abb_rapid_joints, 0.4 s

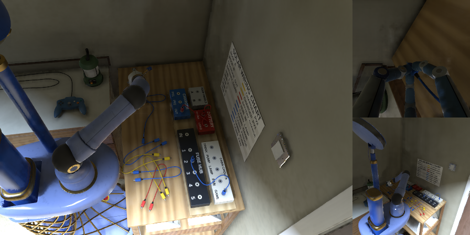R joints -27 65 41 90 63 5 59, 338 606 841, -8 75 -65, 7 -65 -76, 5, tips 0 -7 143, 12 3 146, -12 4 146. Torso joints 531. Base. Camera 350 -536 2098, 12 55 -83, 99 -15 4
MoveAbsJ [-27.3,64.5,40.7,89.7,63.2,4.6,59.2], vmax, fine, tool0;
g_MoveTo 5.4;
Set_thumb [0.0,-7.1,142.9];
Set_index [11.7,3.3,145.8];
Set_middle [-12.3,3.6,145.7];
Set_torso [530.6];
Set_base [0.0,0.0,0.0];

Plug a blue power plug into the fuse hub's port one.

MoveAbsJ [-35.9,53.6,25.7,91.1,62.7,14.9,72.6], vmax, fine, tool0;
g_MoveTo 0.0;
Set_thumb [0.0,-0.6,139.3];
Set_index [-11.8,-4.2,130.8];
Set_middle [11.7,-3.9,130.7];
Set_base [0.1,0.0,0.0];
